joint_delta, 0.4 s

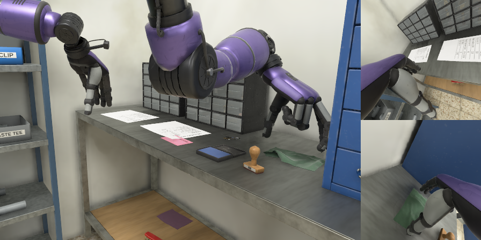R joints 21 8 26 81 -39 -105 88, 593 -785 951, 1 2 -100, -57 -82 -2, 161, tips 26 -11 217, 41 175 220, 11 176 220, -17 70 115, -37 68 104. L joints 63 13 -92 87 25 -74 85, 764 -26 1007, 0 0 -100, -100 0 0, 168, tips 26 19 216, 37 -182 218, 7 -183 219, -22 -184 213, -49 -181 180. Torso joints 796. Camera -349 -502 1207, 97 11 -22, 11 -99 1

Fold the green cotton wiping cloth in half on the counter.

R500500501501502501499494t500500500i497501500m499478497r500500499l500500500
